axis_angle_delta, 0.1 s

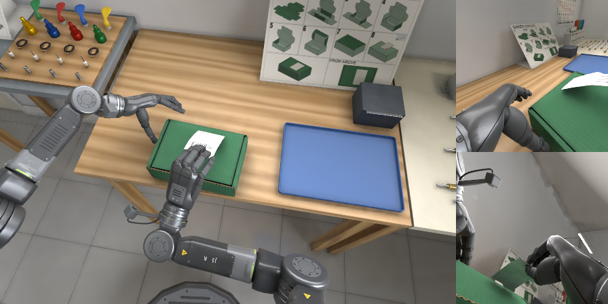R 516 -58 944, 89 -35 -28, 27 -7 96, 0, tips 16 41 124, 22 50 125, 4 51 125, -12 47 120, -27 49 109. L 640 49 866, -21 -50 -84, -81 57 -14, 96, tips 15 12 123, 21 -105 125, 4 -107 126, -13 -107 122, -28 -104 103. Base. Camera 213 -151 1528, 46 3 -89, 4 -100 -1

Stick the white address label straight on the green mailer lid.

right position: 0.0 0.1 -0.3; rotation: -0.03 0.08 1.00 0.4; gripper: 0.0; thumb: 0.2 1.6 -0.6; index: -0.2 -1.2 -0.5; middle: 0.1 -0.5 -0.3; ring: 0.0 -0.1 -0.1; little: 0.0 0.0 0.0
left position: -0.1 0.2 1.6; rotation: 0.82 -0.29 -0.50 2.0; gripper: 9.6; thumb: 0.0 0.1 0.1; index: 0.0 -0.1 -0.1; middle: 0.0 0.0 0.0; ring: 0.0 0.0 0.0; little: 0.0 -0.1 -0.1
base: 0.0 0.0 0.0
